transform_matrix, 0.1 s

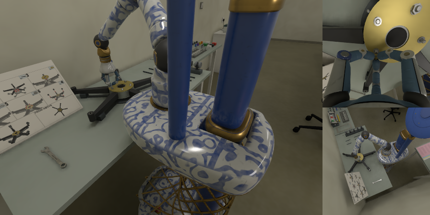R 530 -77 871, 0 0 -100, -99 -15 0, 9, tips 0 -13 131, 11 5 131, -10 6 131. Base. Camera -230 452 1296, 49 -66 -56, -82 -58 -3
matrix: 0.153 -0.988 0.001 0.530 -0.988 -0.153 -0.004 -0.077 0.004 -0.001 -1.000 0.871; gripper: 0.009; thumb: 0.000 -0.013 0.131; index: 0.011 0.005 0.131; middle: -0.010 0.006 0.131
base: 0.000 0.000 0.000

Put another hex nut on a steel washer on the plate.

matrix: 0.152 -0.988 0.002 0.531 -0.988 -0.152 -0.004 -0.078 0.004 -0.001 -1.000 0.868; gripper: 0.000; thumb: 0.000 -0.011 0.130; index: 0.008 0.003 0.129; middle: -0.006 0.003 0.129
